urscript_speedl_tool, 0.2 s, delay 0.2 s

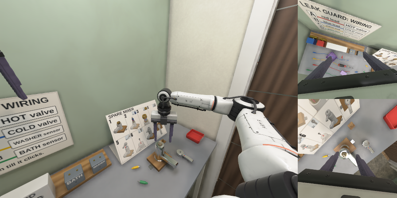R 79 401 456, 1 100 0, 99 -1 -15, 70. L -398 97 212, -16 95 27, 42 -18 89, 128. Base. Camera 556, 0 33 94, 100 0 0

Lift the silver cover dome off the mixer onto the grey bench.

speedl(in_tool([-0.006, -0.007, 0.090, 0.00, 0.00, 0.00]), a=5) # right
rq_move(116) # right
speedl(in_tool([0.000, 0.000, 0.000, 0.00, 0.00, 0.00]), a=5) # left
rq_move(0) # left
set_base([0.000, 0.000, 0.00])
